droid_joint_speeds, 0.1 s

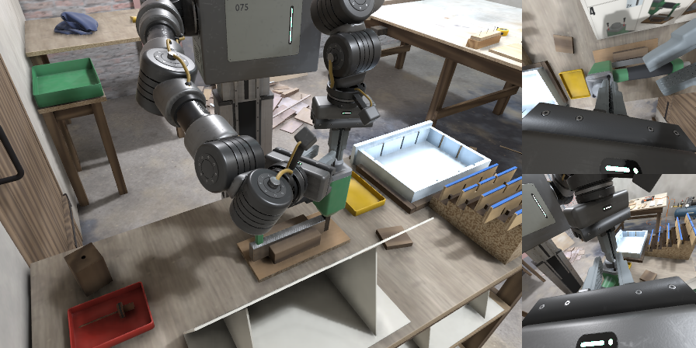R joints 88 10 -109 35 -8 102 -114, 609 -44 308, -61 78 -17, 79 62 0, 24. L joints 115 -4 -113 73 -74 30 153, 566 13 270, 0 0 -100, -23 -97 0, 3. Torso joints 756. Base. Camera 1093 -322 687, -75 25 -61, 31 95 1

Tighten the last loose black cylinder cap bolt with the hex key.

[0.01, 0.02, 0.01, 0.04, -0.01, -0.02, 0.00, 0.78, 0.08, -0.01, -0.17, 0.09, 0.21, 0.10, 0.12, 1.00, -0.004, 0.000, 0.000, 0.00]
